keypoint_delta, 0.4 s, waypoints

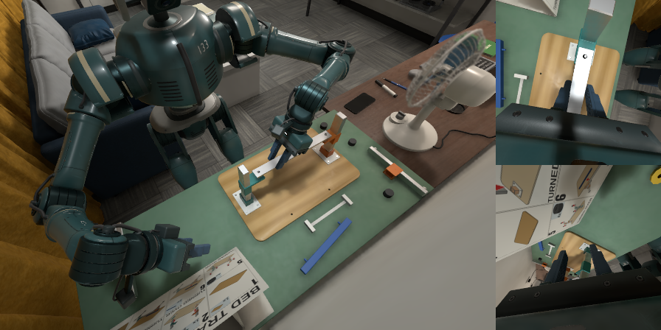R -137 511 123, 42 86 27, -88 32 34, 42. L 60 537 367, -34 91 -22, -53 0 85, 27. Base. Camera 697, -3 83 55, 100 4 0

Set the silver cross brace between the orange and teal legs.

R500500500500500500500500500 L500510500514500477486500522 B500500500
